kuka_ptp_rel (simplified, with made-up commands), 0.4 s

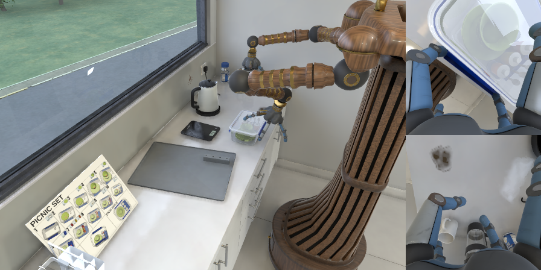R joints 66 77 -97 82 79 -81 49, 695 -539 168, -1 2 -100, 85 -53 -2, 53, tips 0 -37 179, 146 0 158, 0 36 179, -146 0 157. L joints 6 80 -126 117 46 -75 -55, 454 -84 61, 31 0 -95, 95 -2 31, 195, tips 0 139 161, 86 -1 179, 0 -139 161, -86 0 179. Torso joints 502. Base. Camera 151 1445 1102, 35 -74 -57, -91 -42 -2

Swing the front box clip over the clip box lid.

R: PTP_REL {A1 -0.07, A2 -0.10, A3 -0.07, A4 -0.15, A5 -0.07, A6 0.09, A7 -0.06}
R: GRIP(53.3)
L: PTP_REL {A1 -0.25, A2 0.82, A3 0.75, A4 2.32, A5 0.73, A6 -1.58, A7 1.36}
SET_torso({t1 1.5})
